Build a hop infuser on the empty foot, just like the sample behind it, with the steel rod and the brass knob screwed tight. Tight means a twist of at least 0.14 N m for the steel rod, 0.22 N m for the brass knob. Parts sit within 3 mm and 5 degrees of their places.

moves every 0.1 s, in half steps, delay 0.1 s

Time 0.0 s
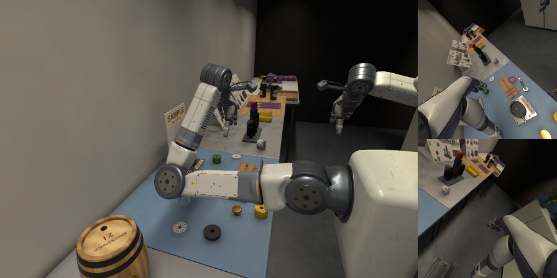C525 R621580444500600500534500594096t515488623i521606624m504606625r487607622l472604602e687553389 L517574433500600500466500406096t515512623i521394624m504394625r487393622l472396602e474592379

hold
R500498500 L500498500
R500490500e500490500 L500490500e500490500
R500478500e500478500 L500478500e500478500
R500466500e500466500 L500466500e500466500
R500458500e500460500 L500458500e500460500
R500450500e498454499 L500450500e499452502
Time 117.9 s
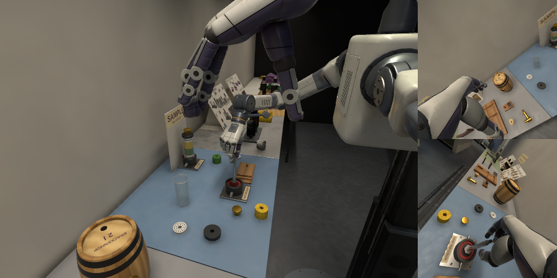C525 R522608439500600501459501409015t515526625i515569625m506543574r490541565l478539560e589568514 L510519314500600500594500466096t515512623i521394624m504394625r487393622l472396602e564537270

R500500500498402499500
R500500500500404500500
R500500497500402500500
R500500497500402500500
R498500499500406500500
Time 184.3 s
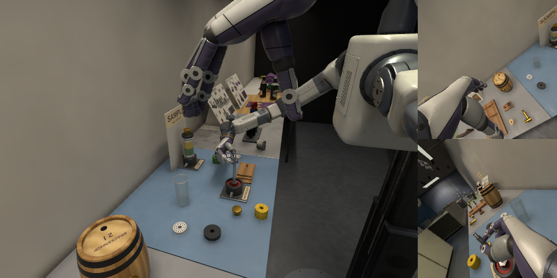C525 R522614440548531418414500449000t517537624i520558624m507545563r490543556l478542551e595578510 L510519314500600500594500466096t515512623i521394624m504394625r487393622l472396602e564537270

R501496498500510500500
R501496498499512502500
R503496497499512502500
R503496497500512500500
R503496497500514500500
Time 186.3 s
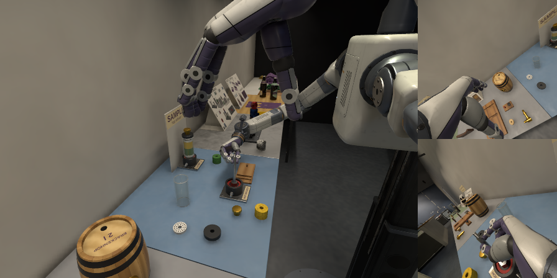C525 R522614440519531407402501480000t518538623i523558625m507545563r490543556l478542551e612580516 L510519314500600500594500466096t515512623i521394624m504394625r487393622l472396602e564537270

hold
R500496497499506502500
Rt507521491i501478489
R500500497500504500500
R500500497500506500500
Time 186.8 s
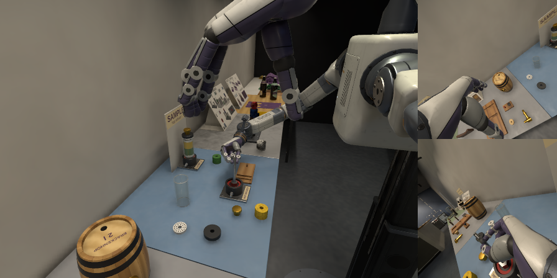C525 R522614440515531406401500484000t516538623i519558625m507545563r490543556l478542551e613579517 L510519314500600500594500466096t515512623i521394624m504394625r487393622l472396602e564537270

R501498496500508500500
R501498496500510500500
R501498496500510500500
hold
R501500496500506500500
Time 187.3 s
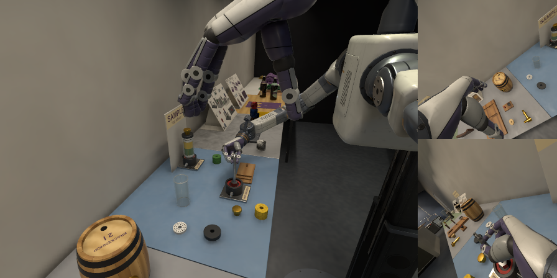C525 R523614440509531405400500491000t516538623i519558625m507545563r490543556l478542551e616579517 L510519314500600500594500466096t515512623i521394624m504394625r487393622l472396602e564537270

hold
R501498496500504500500
R501498496500506500500
R500498494498508499500
R500498494498510499500
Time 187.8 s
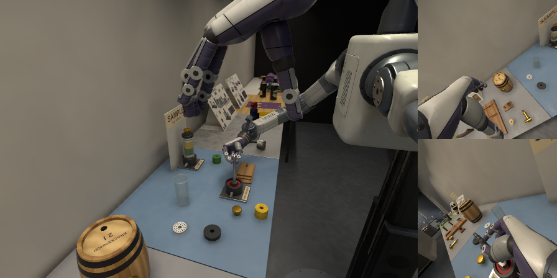C525 R523614440504531405400500496000t516538623i519558625m507545563r490543556l478542551e618579518 L510519314500600500594500466096t515512623i521394624m504394625r487393622l472396602e564537270

R500498494500508500500
R500498494
Rt508521492
hold
hold
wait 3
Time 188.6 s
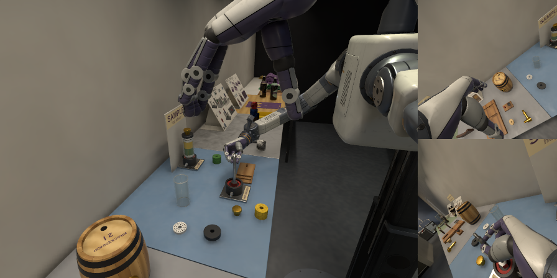C525 R523614441501531405400500499000t517538623i519558625m507545563r490543556l478542551e619579518 L510519314500600500594500466096t515512623i521394624m504394625r487393622l472396602e564537270

Rt509521491
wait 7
Li498500500m500513500r500505501
Li496500500m500539491r500528499l501515506
Li495500500m501556468r501560478l505546502
Lm502546454r502558452l507563477
Li498500500m502522460r504533448l506547454
Lr502507467l504518458
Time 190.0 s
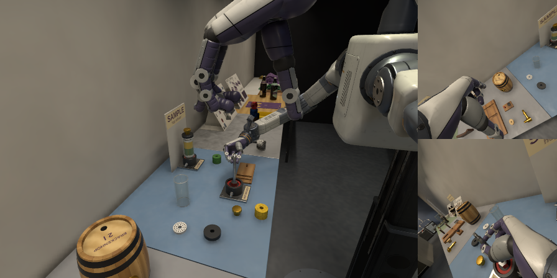C525 R523614441501531405400500499000t517538623i519558625m507545563r490543556l478542551e619579518 L510519314500600500594500466072t515512623i516396624m505454587r490458587l477455593e564537270

Ll500500480
Lr500500498l501500496
Rt510521491 L500504500t500498501i500502501r500500499l500500497
L499512507503500500500t500488503i500512503m500500498r500500498l501500497
L499520517505502497500t500495501i500504501m500501500r500500499l500499498
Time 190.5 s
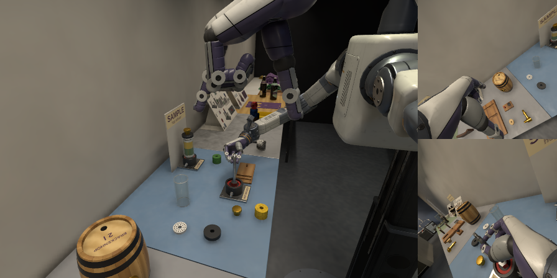C525 R523614441501531405400500499000t517538623i519558625m507545563r490543556l478542551e619579518 L511519315500600500594500466070t515511623i516396624m506456574r490460566l479462561e564538270

L496528526507504495500t500490503i500508502m500500499r500500499l500499499
L496534533508504497500t500502499i499495498m500500501r500500501
L495540540510504498500t500495501i500501500m500500499r500501500
L498544546511504496500t500505498i500494498m500500501r500500501
L497552553512504495500t500498501i500499500m499500500
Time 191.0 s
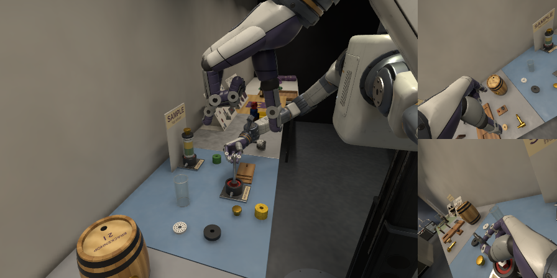C525 R523614441501531405400500499000t517538623i519558625m507545563r490543556l478542551e619579518 L510527324503600507593500463055t515502625i515408627m506456574r490460566l478461559e565542271

L498558558512504495500t500488502i500508501m500500497r500500497l500500498
L497560556514506493500t500497499i500496498m500500501r499500500l500500501
L497558556514506493500t500503498m500500501r500500501
L498556558515506495500t500507498i500494498m500500502
L499556562515504495500t500500499i500502499l501500500
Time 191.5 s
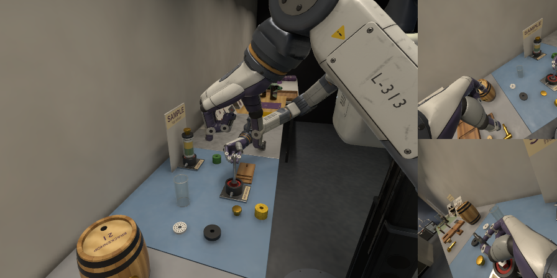C525 R523614441501531405400500499000t517538623i519558625m507545563r490543556l478542551e619579518 L509542339509598517591499458055t515501625i515404626m506456574r490460566l478461560e567548271

L499556560515506495500t500496500e508506499
L499558557515506495500i500504500
L502560559514506496500t500499500
L502560562514504493500t500491501i500510501m500500499r500500498l500500499
L498558561515504492500t500498500i500502500m500499500r500500499l500501500
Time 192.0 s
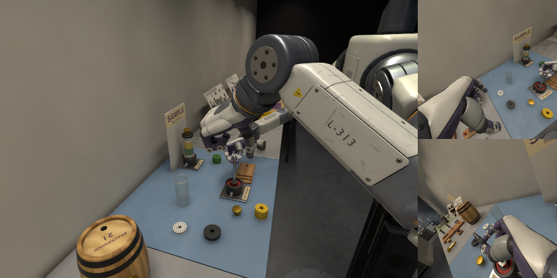C525 R523614441501531405400500499000t517538623i519558625m507545563r490543556l478542551e619579518 L510556356515595528589500454050t515498625i515409626m506456574r490460566l479461560e568548271

L493560560518504491500t500489500i500510500m500500498r500500498l500500499
L495562559518504491500t500499499i500499499m500500501r500500501l500500501
L497558556518504491500t500493500i500508500m500501499r500500499l500500499
L498550548515504492500t500501500i500498500m500500501r500500501l500500501
L496542541514502493500e469478508
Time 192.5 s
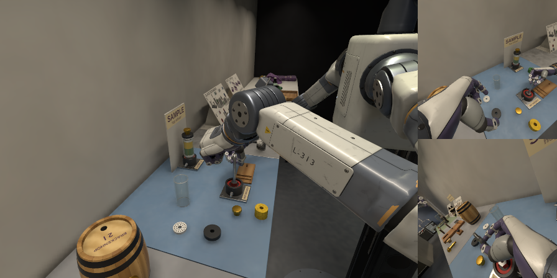C525 R523614441501531405400500499000t517538623i519558625m507545563r490543556l478542551e619579518 L509571373525588540586499450037t515489625i515419626m506457573r490460565l479461559e562539271

L495540540512502495500t500501500i500498500
L495548549514504493500
Rt506514495i500484493 L496556557516504490500
Rt502503499i500496499 L498560561516504490500t500491499i500509499m500500499r500500499l500500499
Rt500499500i500502500 L501558564516504490500t500500499i499500500m500500501r499500500l501500500
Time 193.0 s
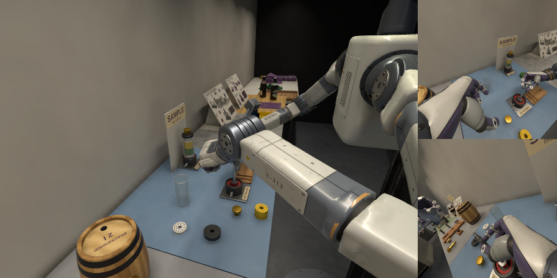C525 R523614441501531405400500499000t517537624i518557624m507545563r490543556l478542551e619579518 L509583386532580550585499447038t515490625i515417626m506456574r490460566l479461560e557558280

Rt501497500i501504500 L502558562516506490500t500488499i500511499m500500499r500500499l500500499
R501500493500498500500t502492500i501507500m500500501r500500501l500500501 L505558562516506490500t499500500i500499500m500500501r500500501l500500501
R498504496500492500500t501491500i499509501m500499505r500500503l500498504 L505556562516504490500
R497504500500486500500t499493501i497505501m500498507r500499503l500499503 L508556562516504490500t500502500i500497500
R496502502500482500500m500498508r500498507l501498505 L508560565516504490500
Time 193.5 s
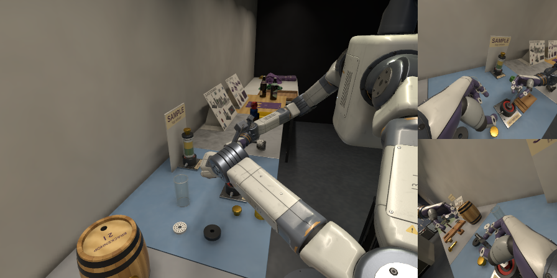C525 R522614439505531405400500495013t517528624i518566625m507545566r490542558l478541553e617580517 L510598403542569559582499443030t515484624i515422625m506456575r490460566l478461560e556577294

R496500502500482500500i498500500m500500506l500500503 L511558564516504490500t500499500i500502500l501500499
R497500500500482500500t499500500i499500500m500500504r500500504l500500503 L514556564515502489500t501493499i501508499m500500498r500500498
R497500500500482500500r500500502l500500502 L515550560513502490500t500499500i500501500m500500499r500500499
R497500500500482500500i499500500r500500502 L513546556513502490500t500491499i500508499m500500499r500500499l500500499
R497502500500482500500 L513542550512502492500t500501501i500499501m500500501r500500501l500500501
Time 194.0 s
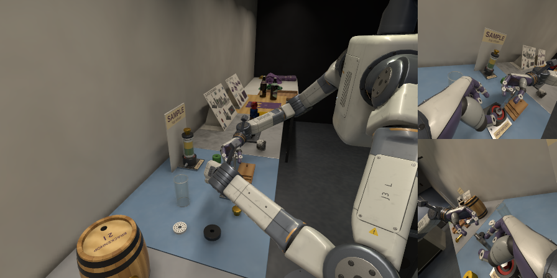C525 R522614440520531407402500479014t515526625i516567626m507543573r490541564l478540558e610580515 L514612419550556566580500440024t515480624i516426625m506456573r490460565l479461559e558590308

R496502499500482500500l501500501 L511536546509500492500i500499501l500500501
R496500499500482500500 L508530541508500494500
R497498497500482500500 L504524532507500495500t500501500
R498500499501484498500l500499501 L505518522505502497500
L502510513
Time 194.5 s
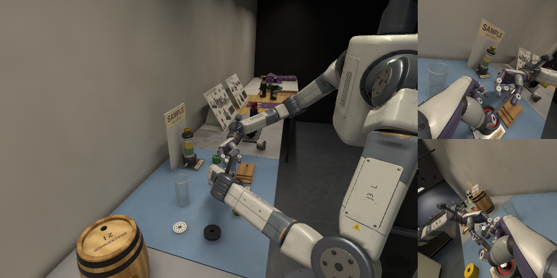C525 R522614439534530411407500464014t515526625i515567626m507543574r490541566l479540559e603580513 L516620430554548570579500439025t515481624i515425626m506456574r490460566l479461560e560596317

hold
hold
L504502501t500499500i500502499
L509506505
L512510510t500494499i500507499m500500499r500500499l500500499
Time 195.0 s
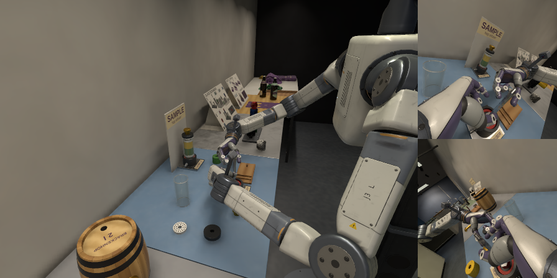C525 R522614440537531412408501462014t515526625i515567626m507543574r490541566l479539560e602580512 L516621431554547570579500438024t515480624i516426625m506456574r490460566l479461560e560596318

L514510512t499497500i499503500m500501500r499500500
L514510514500498500500t500491499i500507499m500500499r500500499
L513508516t500498500i500501500m500500501r500500501
L513508516t501493499i501508499m500499500r500500499
L514510514t500501501i500500501m500500501r500500501l500500501
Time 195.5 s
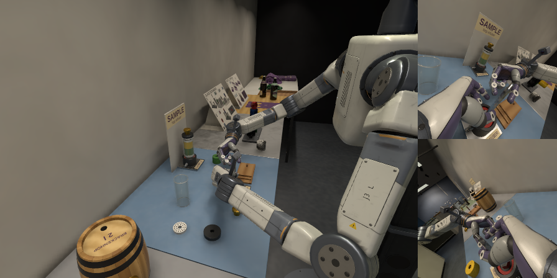C525 R522614440537531412408501462014t515526625i515567626m507543574r490541566l479539560e602580513 L520623435554547570579500439013t515473624i516432625m506457574r490460566l479461559e562598320

L514510512t500494499i500506499m500500499r500500499l500500499
L511508509499500502500t499502500i499498500m500500501r500500501l501500500
Lt499502500i499498500
L502502501t500504501m500500501l500500501
hold
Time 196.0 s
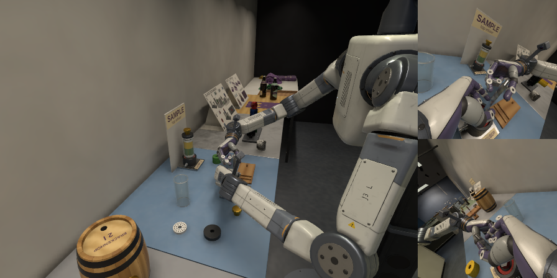C525 R522614440537531412408501462014t515526625i515567626m507543574r490541566l479539560e602580513 L522625437554548570579500439013t515473624i515433625m506457575r490460566l479461559e563599322

Rt499506500i500494500 Lt500496501i500503501
Lt500495500
Rt500506500i501494500 Lt500494500i500504500
Rt501505500i501494500 Lt500494500i501507500
Rt501505500i501494500
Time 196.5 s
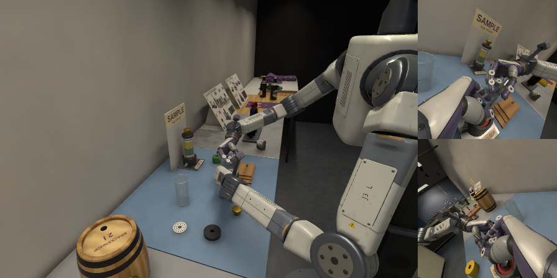C525 R522614440537531412408501462004t515533625i516560626m507543574r490541566l479539560e602580513 L522625437554548570579500439005t515467625i515438626m506457574r490460567l478461560e563599322

Rt500505500i500494500m500500501 Lt500495500i501506500
Rt500502499i500497499 Lt500495500i500501500
Rt501513495i502487495m500500499r500500499l500500499 Lt500498499i500503499
Rt503525490i505476489m500500497r500500497l501500497 Lt501488496i502515495m500500498r500500498l501500499
Rt504532485i507469483 Lt503477490i505526489m500500497r500500497l501500497
Rm500500497r500500497l501501497 Lt504469485i507534483m500500497
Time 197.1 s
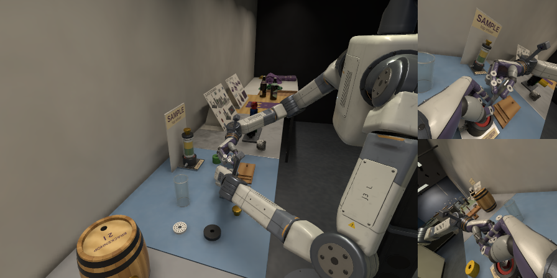C525 R522614439537531412408501462000t515536624i516556625m507543572r490540564l479539558e602580512 L522625437553548570579500439000t515463624i516441626m506457573r490460566l479461559e563599322

Rt504531485m500500497r500500497l501500497 Lm500500497r500500497l501500497
Rm500500497 Lm500500497r500500497l501500497
Rm500500497r500500497l500500498 Lm500500497r500500497
R499498502 Lm500500497r500500497l500500498
Rm500500497r500501497l500501498 Lm500500497r500500497l500500498
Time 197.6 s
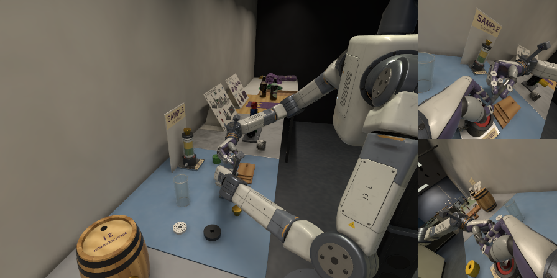C525 R522614439537531412408501462000t515536624i516556625m507544568r490540560l479539554e602580513 L522625437553548570579500439000t515462624i516442626m506456569r490460561l479461555e563599322

hold
Rm500500497l500501498 Lm500500497r500499498l500499498
R500498503499502502500m500500497r499501498 L500500500500504500500
R500498503499506502500 L500500500500508500500
R500498503500510500500e513494509 L500500500500508500500i507533483m500499498r500499499l500499499
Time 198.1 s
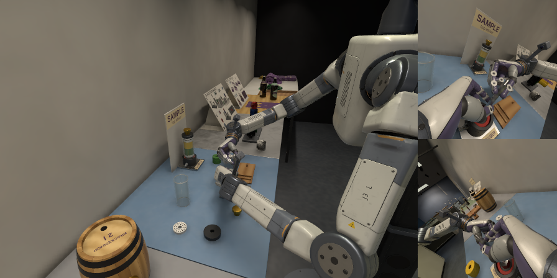C525 R522614439536530412407500463000t515536624i516556625m507544564r490542557l479541552e603580513 L522625437554548569578501438000t515462624i516442626m507456565r490460558l479460552e562599322

R500498503500510500500m500501499r500502499l500501499 L500500500500508500500
R500498500500510500500 L500500500500510500500
R500498500500510500500 L499500502500510500500t503470485r499499499l500499499
R502496501500508500500 L500500500498510499500
R502496501500508500500 L500500500498510499500
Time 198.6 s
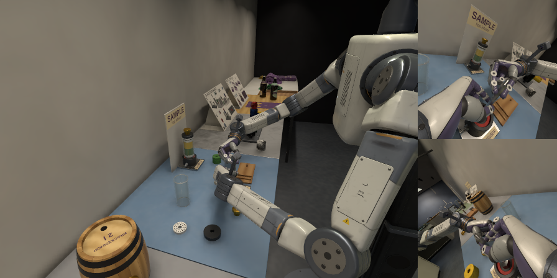C525 R522614440528530409404501471000t515536624i516556625m507545563r490543556l478542551e607579515 L522625437560547565573500432000t516462624i516442626m507455563r490458557l478458551e559598324

R500498500500506500500 L498500499500508500500r500498499
R500498500500506500500 L498500499
L498500499500504500500
R499498502499504502500
L498500499500504500500
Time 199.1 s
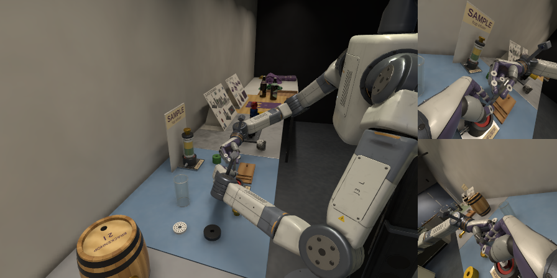C525 R522614439524531408403501475000t514537624i516556625m507545563r490543556l478542551e609579515 L522625437563547561570500428000t516462624i516442626m507455563r490457556l478458550e558598325

R500498503500504500500
R502498501500506500500 L498500499500506500500
R500500500500508500500 L498500499500508500500
R500500500500506500500
R499500502502504501500 L500500500500504500500
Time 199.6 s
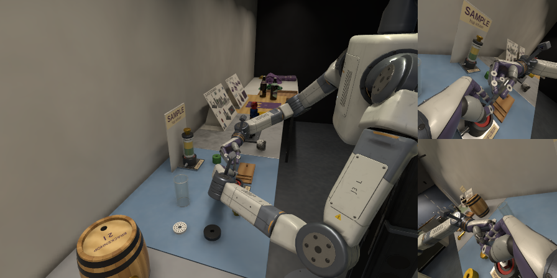C525 R522614439520530407402501479000t514537624i516556625m507545563r490543556l478542551e611580516 L522625437566547559567500425000t516462624i516442626m507455563r490457556l478458550e556597327

R499500502502504501500 L500500500500504500500
R499500502500504500500 L500500500500504500500
L500500500500504500500
R499500502500504500500 L500500500500504500500
R502500501500506500500 L500500500498506499500
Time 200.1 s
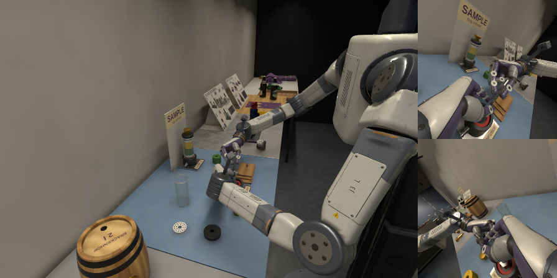C525 R522614439517531406402500482000t515537624i516556625m507545563r490543556l478542551e612580516 L522625437567547557564501424000t516462624i516442626m507455563r490457556l478458550e555597328

R502500501500508500500 L500500500498508499500
R500500503500510500500 L500500500500510500500
R500500503500510500500 L500500500500510500500
R500500503500510500500 L500500500500510500500
R500498503500510500500 L500500500500510500500
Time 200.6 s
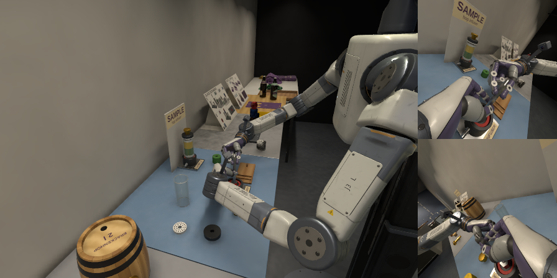C525 R522614439510531405401501489000t514537624i516556625m507545563r490543556l478542551e616580517 L522625437571547552559500419000t516462624i516442626m507455563r490457556l478458550e553596330

R502498501500510500500 L502500501500510500500
R503498503500508500500 L503500500500508500500
R502500504499506502500t506529486 L503500500500506500500
R500500503 L503500500500506500500
R500498503502504501500 Lt502470485
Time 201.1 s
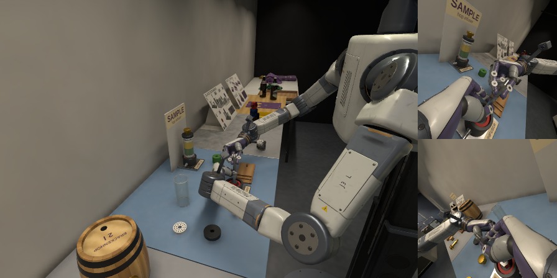C525 R523614439504530405400500496000t514538623i516557625m507545563r490543556l478542551e618580517 L522625438574547547554500416000t516462624i516442626m507455563r490457556l478458550e551596332

R500498503502504501500 L501500498500504500500
R500500503500504500500
R499500504500504500500 L501500498500504500500
hold
hold
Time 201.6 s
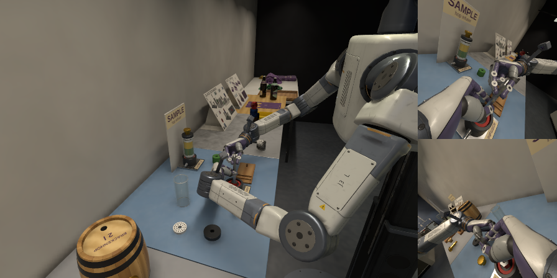C525 R523614439502531405400500498000t514538623i516557626m507545563r490543556l478542551e619580517 L521625438576547545551501414000t516462624i516442626m507455563r490457556l478458550e550595333

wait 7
Rt507528487i507469483
hold
hold
hold
Lt501470485i507533482
hold
hold
L501500498
R500500500500500500500 L500500500
hold
hold
hold
hold
R500500500
hold
hold
hold
Rt504518493i504480491 Lt500481492i504521491
Rt501503499i501496499 Lt500497499i501504499
Rt500498500i500502500 Lt500502500i500498500
Rt500496500i500504500 Lt500503500i500496500
Rt500493500i499508499m500500502r500499501l500499501 Lt500508500i499493500m500500502r500501501l500501501
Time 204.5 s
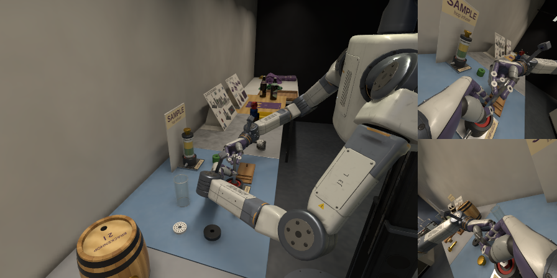C525 R523614439502531405400500498001t515535624i516559626m507545563r490543556l478542551e619580517 L521625438576547545551500414002t516465624i516440626m507455563r490457556l478458550e550595333

Rt501485500i499515499r500499502l501497503 Lt500514500i499486499m500499504r500501502l501503503
Rt500489501i499511500m500499507r500498506l500499504 Lt499511500i499489499m500501506r500502506l500501504
Ri500506500m499500506r500499504l500499503 Li500494500m500501503r500501504l500501503
Rm499500506r500499507l500500506 Lm500502506r500502506l501501506
Ri500499500m500500505r500499505 Li500501500r500501505
